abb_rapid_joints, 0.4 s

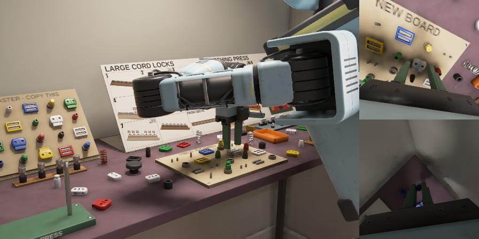R joints 118 66 -94 40 89 -69 17, 544 -745 51, 22 -20 -96, -67 -74 0, 14. L joints 111 26 -86 126 83 -94 98, 358 65 44, -2 0 -100, -2 -100 0, 46. Torso joints 353. Base. Camera -251 1017 397, 63 -73 -24, -76 -65 0
T_ROB_R: MoveAbsJ [118.1,66.1,-93.6,40.5,88.9,-68.7,17.5], vmax, fine, tool0;
T_ROB_R: g_MoveTo 13.8;
T_ROB_L: MoveAbsJ [110.9,26.5,-86.3,126.0,83.3,-94.2,97.6], vmax, fine, tool0;
T_ROB_L: g_MoveTo 46.3;
Set_torso [352.7];
Set_base [0.0,0.0,0.0];

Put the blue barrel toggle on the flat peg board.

T_ROB_R: MoveAbsJ [126.3,70.6,-96.4,51.0,85.5,-74.4,23.4], vmax, fine, tool0;
T_ROB_R: g_MoveTo 7.8;
T_ROB_L: MoveAbsJ [115.5,26.8,-82.9,122.9,89.7,-96.2,94.4], vmax, fine, tool0;
Set_torso [353.5];
Set_base [-0.2,-0.1,0.0];
